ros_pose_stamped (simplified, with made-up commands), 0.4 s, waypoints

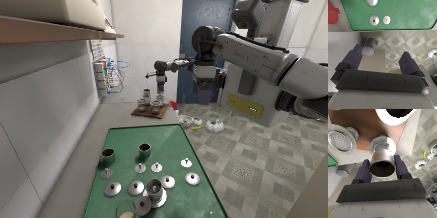R 295 -566 966, 0 0 -100, -33 -94 0, 56. L 475 71 1153, 0 0 -100, -52 -86 0, 94. Base. Camera 825 437 1329, -44 -79 -43, -88 48 2
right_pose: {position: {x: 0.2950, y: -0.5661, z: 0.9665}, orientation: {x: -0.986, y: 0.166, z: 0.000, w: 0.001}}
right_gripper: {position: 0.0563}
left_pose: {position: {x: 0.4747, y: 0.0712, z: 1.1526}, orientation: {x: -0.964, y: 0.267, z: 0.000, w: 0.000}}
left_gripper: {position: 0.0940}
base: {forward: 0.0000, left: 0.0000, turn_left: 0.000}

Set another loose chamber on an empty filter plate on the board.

right_pose: {position: {x: 0.2941, y: -0.5660, z: 0.9580}, orientation: {x: -0.986, y: 0.166, z: 0.000, w: 0.001}}
right_gripper: {position: 0.0473}
left_pose: {position: {x: 0.4746, y: 0.0712, z: 1.1524}, orientation: {x: -0.964, y: 0.267, z: 0.001, w: 0.000}}
